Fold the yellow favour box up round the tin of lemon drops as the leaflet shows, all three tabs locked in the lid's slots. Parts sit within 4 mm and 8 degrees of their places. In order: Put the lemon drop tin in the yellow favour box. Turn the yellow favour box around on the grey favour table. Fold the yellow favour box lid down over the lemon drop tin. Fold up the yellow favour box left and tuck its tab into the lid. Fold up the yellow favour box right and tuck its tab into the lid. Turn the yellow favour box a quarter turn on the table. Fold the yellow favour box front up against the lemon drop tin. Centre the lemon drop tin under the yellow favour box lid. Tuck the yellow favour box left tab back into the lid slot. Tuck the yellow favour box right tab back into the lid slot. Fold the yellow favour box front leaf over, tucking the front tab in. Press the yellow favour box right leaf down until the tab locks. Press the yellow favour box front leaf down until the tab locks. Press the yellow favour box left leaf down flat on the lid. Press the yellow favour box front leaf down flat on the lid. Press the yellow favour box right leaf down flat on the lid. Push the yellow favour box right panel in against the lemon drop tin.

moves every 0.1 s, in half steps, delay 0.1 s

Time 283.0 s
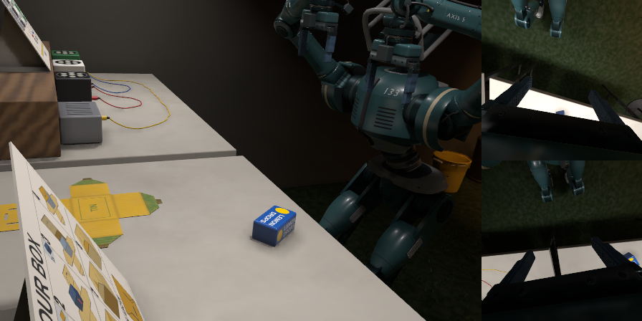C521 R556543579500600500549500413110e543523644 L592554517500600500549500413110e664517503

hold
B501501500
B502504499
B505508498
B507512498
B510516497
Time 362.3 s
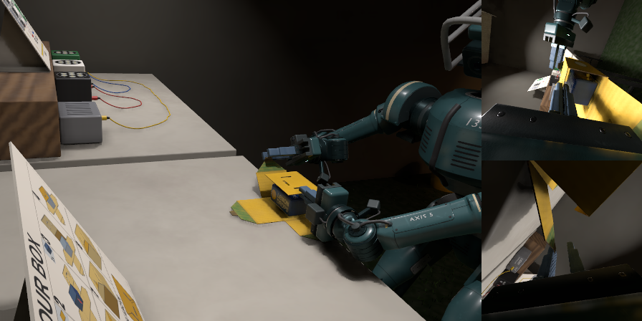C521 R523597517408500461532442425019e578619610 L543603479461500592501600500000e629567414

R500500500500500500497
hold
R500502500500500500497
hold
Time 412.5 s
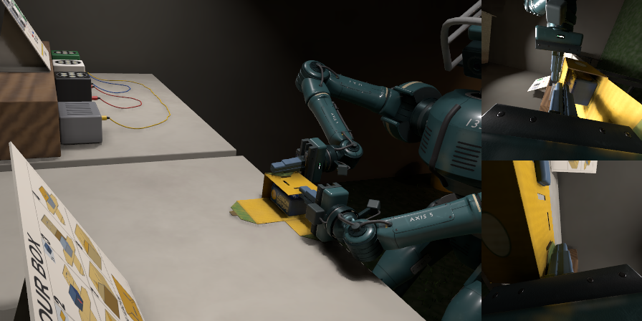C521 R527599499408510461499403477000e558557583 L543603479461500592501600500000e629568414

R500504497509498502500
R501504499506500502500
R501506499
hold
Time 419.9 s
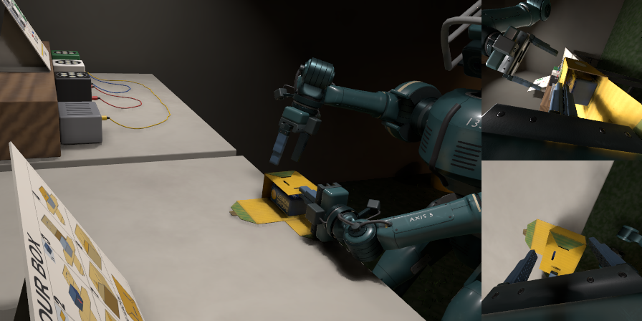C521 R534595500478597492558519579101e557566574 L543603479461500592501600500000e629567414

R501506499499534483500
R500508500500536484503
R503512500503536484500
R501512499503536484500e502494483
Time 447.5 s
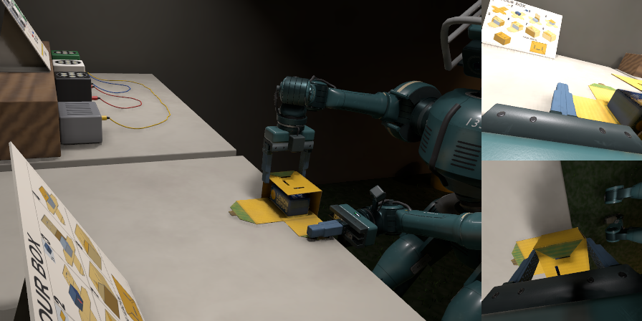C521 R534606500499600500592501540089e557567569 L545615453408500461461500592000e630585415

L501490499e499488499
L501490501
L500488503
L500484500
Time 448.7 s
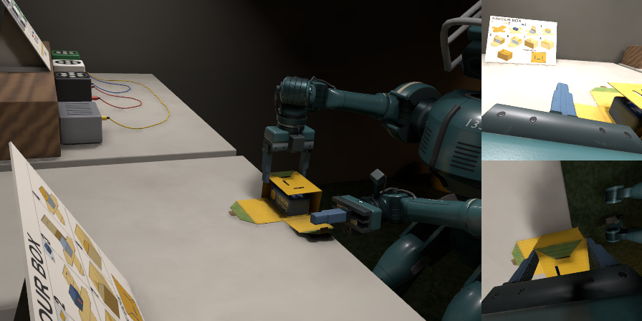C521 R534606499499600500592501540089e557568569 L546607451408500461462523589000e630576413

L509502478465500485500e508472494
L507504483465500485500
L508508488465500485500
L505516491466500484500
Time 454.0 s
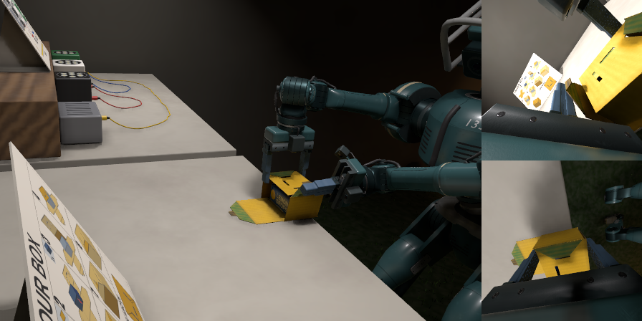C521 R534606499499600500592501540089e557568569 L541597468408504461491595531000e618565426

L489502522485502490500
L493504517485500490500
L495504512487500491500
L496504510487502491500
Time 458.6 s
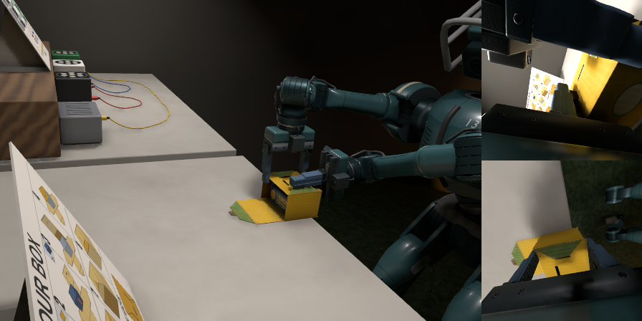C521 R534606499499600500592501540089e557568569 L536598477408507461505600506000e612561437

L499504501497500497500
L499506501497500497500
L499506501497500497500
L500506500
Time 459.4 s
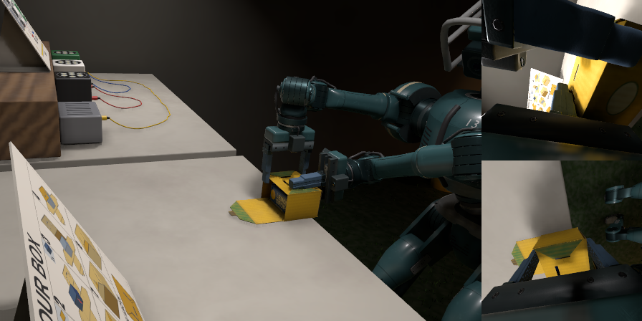C521 R534606499499600500592501540089e557568569 L536600478408508461507600503000e611562438

L499510499
L501510499499500499500
L501510499499500499500
hold
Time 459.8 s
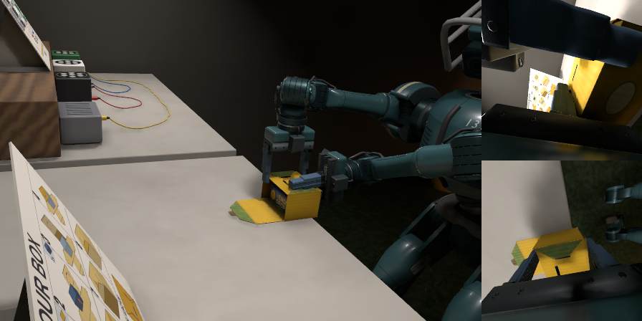C521 R534606499499600500592501540089e557568569 L536600478408508461508600502000e611562438

hold
L501508499
L501506499
L501502499501500499500
L503498497
L504494496503500500500
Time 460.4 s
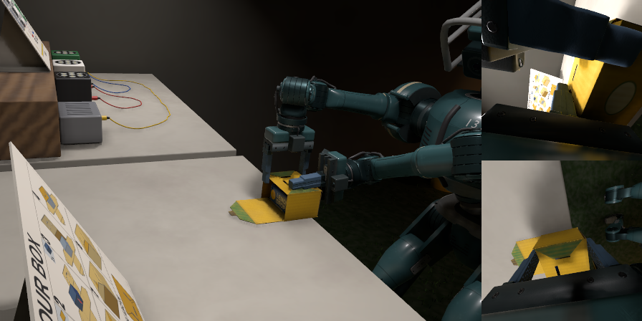C521 R534606499499600500592501539089e557568569 L536600478408509461508600502000e611561438

L504490496506500502500
L504486493509500505500
L504488493510500506500
L507490493510498506500
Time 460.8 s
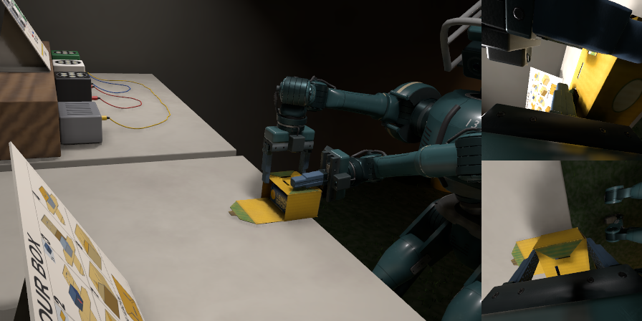C521 R534606499499600500592501540089e557568569 L537598477408509461506600507000e612561436

L508492491510498506500
L508492491510498506500
L509496492509500505500
L509498492507500504500
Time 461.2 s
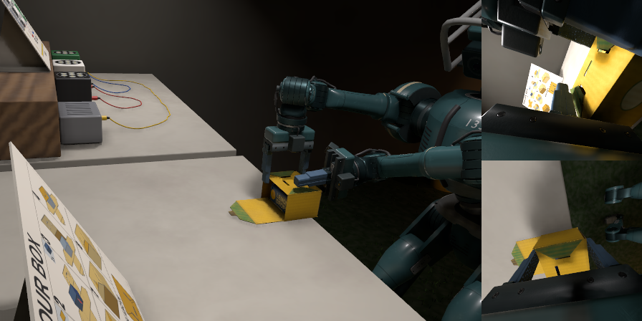C521 R534606499499600500592501540089e557568569 L538596475408507461502599514000e614561434

L507498493507500504500
L504500496
L504502498504500501500
hold
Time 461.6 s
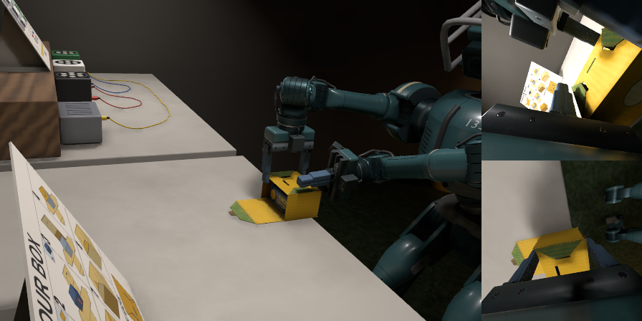C521 R534606499499600500592501540089e557568569 L540596474408507461500598518000e615562432

hold
hold
R500500500500500500507 L501500499501498501500
L504498498504498504500
L510498498510500506500
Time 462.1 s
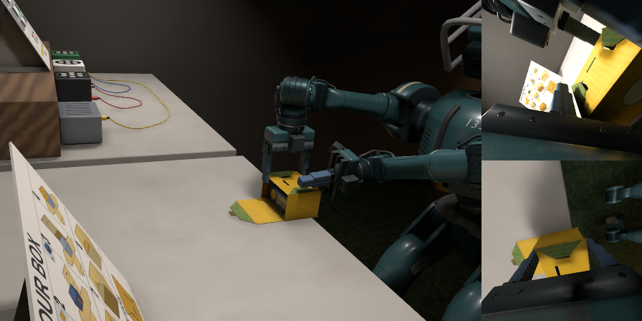C521 R534606499499600500592501540089e557568569 L540596474408507461499598520000e615562431

L517498496516500509500
L522498496521500513500
L525498496524498516506
R500498500 L527498494528498517500
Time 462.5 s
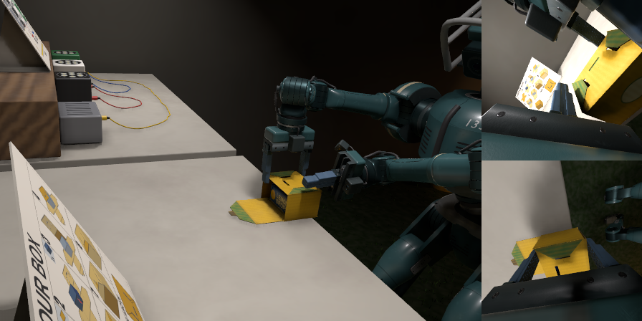C521 R534606499499600500592501540089e557568569 L543596473408505461493595530000e616564429

R500498500500498500500 L527498494528500517505
R499498499500496500500 L525498493528498517500
R499498499500494500500 L524498497528498517500
R499498499500494500500 L521498497529498518500
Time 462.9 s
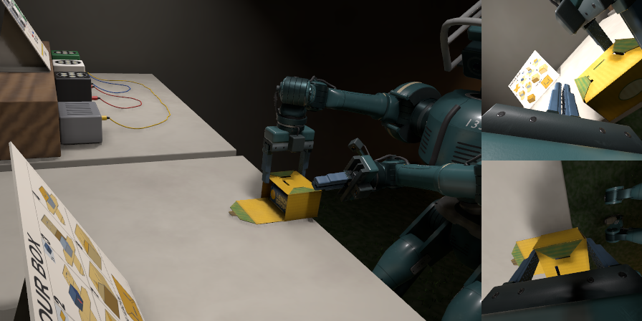C521 R534606499499600500591501541089e557568569 L549595472408502461480584550004e618570425

R499498499500494500500 L518500497529500515504
R497498497500492500500 L517500496529500515500
R496500499499490499500 L517500496531500514503
R494500498499490499500 L517504496531500514500
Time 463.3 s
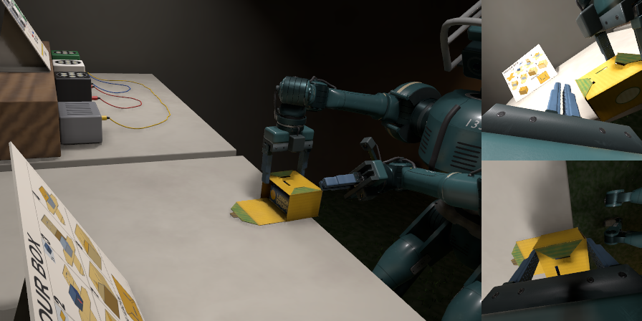C521 R534606499499600500589501545089e557567568 L553595472408500461473571565006e620574423

R496500496500488500500 L517506499531500514500
R494500495500486500500 L517508499531500514500
R494500495500484500500 L515510498531500514504
R494500495500482500500 L515510498531500514500
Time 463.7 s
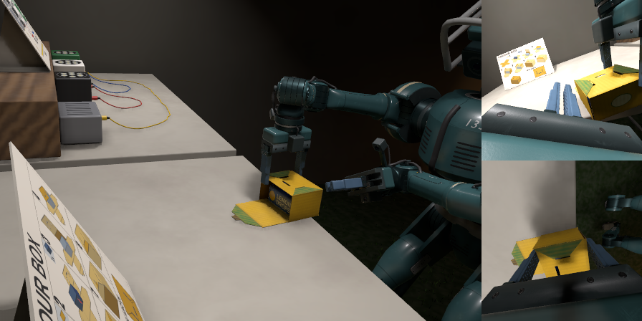C521 R532606498500600500585500553089e557568568 L556596471408500461467552579008e622580421

R494498495500480500500 L514510496529500512500
R493498493500480500500 L515510498529500512500
R493498493500478500500 L514508499531500514504
R492498491500476500500 L513508501531500514500
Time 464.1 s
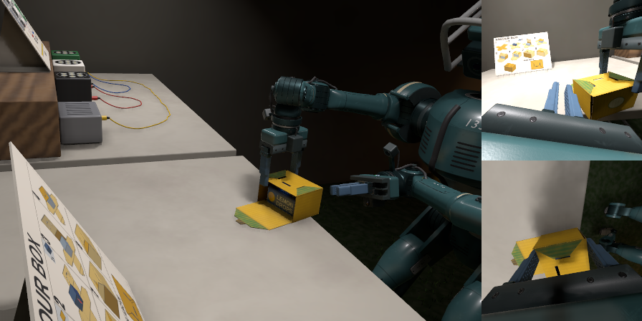C521 R531606497500600500576500566089e558568565 L560599471408500461462527589016e625588419

R492498488500474500500 L508510499531498514500e507522498
R492498488500472500500 L507512498531498514500
R491498489500470500500 L507512498531500514503
R491500489500470500500 L506512500530500511500
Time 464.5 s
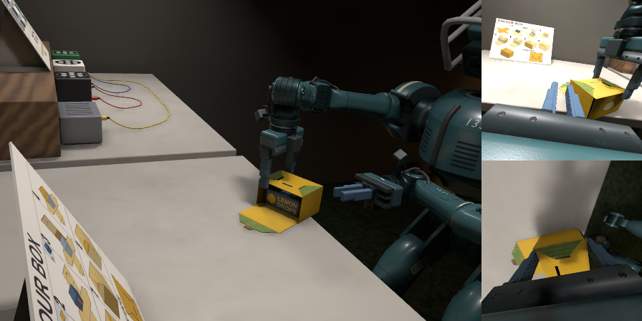C521 R529606495500600500563500577089e558567562 L561601471408500460460506592016e626591419

R492498488500470500500 L506510500529500512500
R492500488499470501500 L503508500531500514500
R494500486500468500500 L501510499531500514505
R495500488499468499500 L501510499531500514500
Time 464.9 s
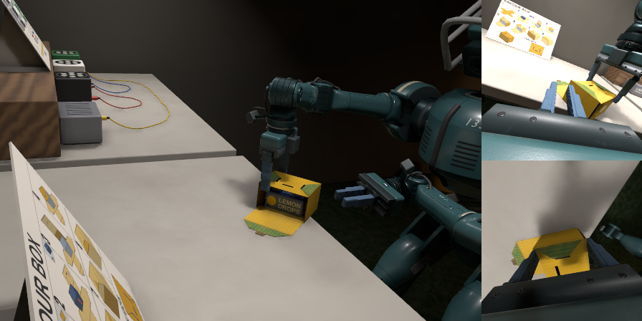C521 R528606492499600500545500589089e559567559 L563603470408500460461482590019e629597419

R495498488500468500500 L501512499531500514500
R495498488500468500500 L501512499531500514500
R496496486500468500500e507488483 L501512499531500514504
R496498486500470500500 L500512500531500514500
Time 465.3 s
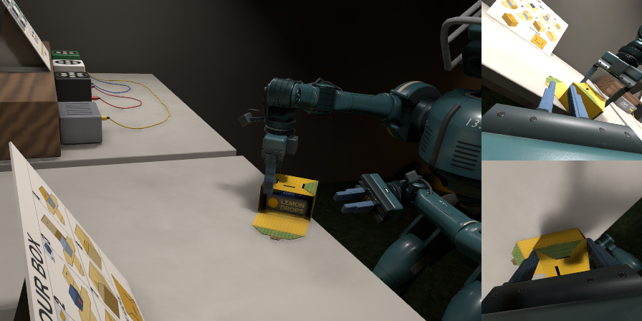C521 R526606490500600500523500597089e560566555 L563605470408500460464459584024e631603419

R496498486500472500500 L500514500529500512500e510518501
R496500486500472500500 L500514500529500512500
R498498487499474499500 L501512499531500514504
R499498489499474499500 L501512501531500514500
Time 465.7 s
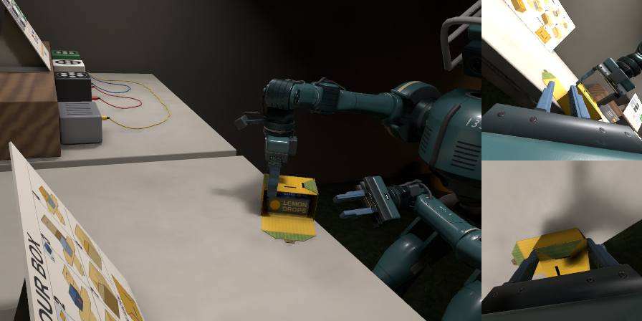C521 R526606487500600500501500600089e562565551 L563608470408500460469438572028e634607420

R501498487500476500500 L501512501531500514500
R501498490500478500500 L500512503531500514500
R501498493500480500500 L500514500532500512504
R501498493500482500500 L499514501529502512500
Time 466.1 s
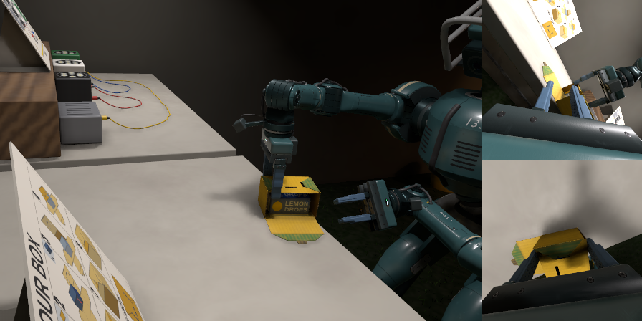C521 R526606484500600500484500599089e563565548 L563610470408500460476421556032e636612421

R501498493500484500500 L500512500529500512500e511514502
R501498493500486500500 L500512500531500514500
R502498494500486500500 L500510500531500514500
R502500494500488500500 L500512497531500514500
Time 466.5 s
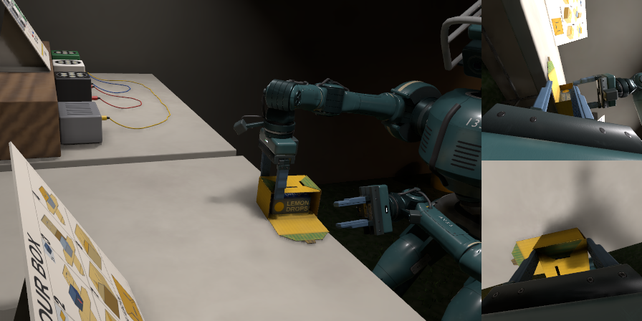C521 R526606483500600500472500596089e564565547 L563613471408500460484409537036e639616422

R501500496500490500500 L499510499531500514506
R500500497499492499500 L499510499529500512500
R500500497499494499500 L499508499529500512500
R500500497500496500500 L499506499525500511497
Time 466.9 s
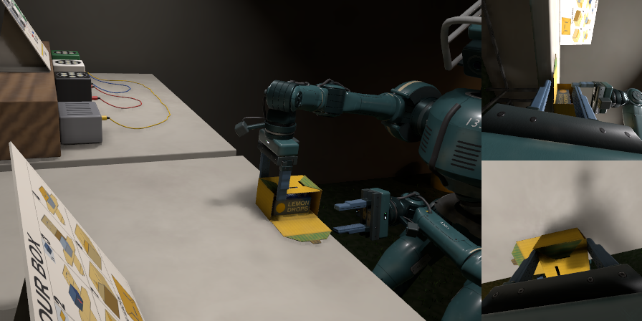C521 R526606482500600500465500594089e564565546 L562615470408500460493402516042e642620423

R500500500501496499500 L500506500520500507500e504506501
R500498500501496499500 L499504501513500506500
R500498500500496500500 L500502503507500504500
hold
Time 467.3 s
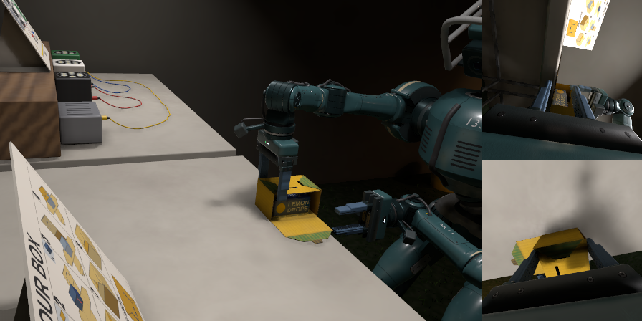C521 R526606482500600500462501592089e565565545 L562616470408500460499400501039e643622423

R501498501
hold
hold
hold
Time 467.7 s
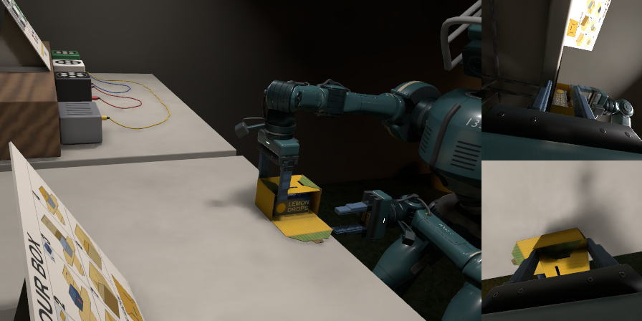C521 R526606482500600499461500592089e564565545 L562616470408500460500400500039e643622424

hold
L497500497
L494500498
L490500496
L488500495
L485500492
